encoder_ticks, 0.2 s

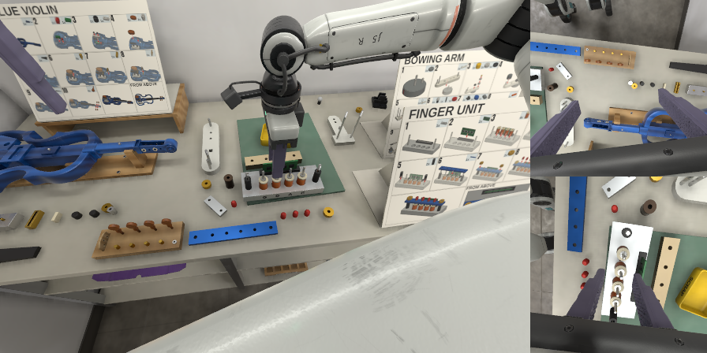R joints 107 41 -108 110 -80 80 -10, 428 -171 131, 0 0 -100, 97 -25 0, 46. L joints 112 37 -81 81 -75 115 -131, 483 219 346, 0 0 -100, 0 100 0, 128. Torso joints 399. Base. Head -22 53. Camera 139 -28 509, 56 -22 -80, -37 -93 0
3266,2519,820,3295,1135,2956,1932,46,3324,2464,1131,2965,1197,3353,557,128,399,0,0,2048,1799,2651

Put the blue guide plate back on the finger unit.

3265,2454,831,3323,1141,2945,2020,52,3323,2464,1131,2965,1196,3352,556,128,399,0,0,2048,1799,2651
